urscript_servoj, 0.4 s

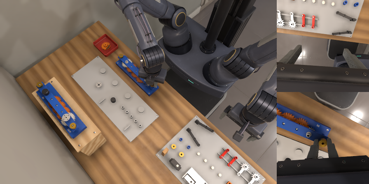R joints 3 38 55 99 -44 80 -141, 393 -22 76, 0 0 -100, -46 89 0, 21. L joints 11 -5 1 98 -20 83 -8, 342 355 170, 0 0 -100, 0 -100 0, 110. Torso joints 380. Base. Camera 723 279 990, -26 -32 -91, -71 70 -4
servoj([0.0571, 0.6703, 0.9565, 1.7303, -0.7722, 1.3924, -2.4630]) # right
rq_move(206) # right
servoj([0.1903, -0.0787, 0.0229, 1.7115, -0.3448, 1.4560, -0.1366]) # left
rq_move(0) # left
set_torso([0.380])
set_base([0.000, 0.000, 0.0000])

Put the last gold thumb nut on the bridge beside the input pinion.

servoj([0.0576, 0.6763, 0.9519, 1.7353, -0.7785, 1.3830, -2.4602]) # right
rq_move(216) # right
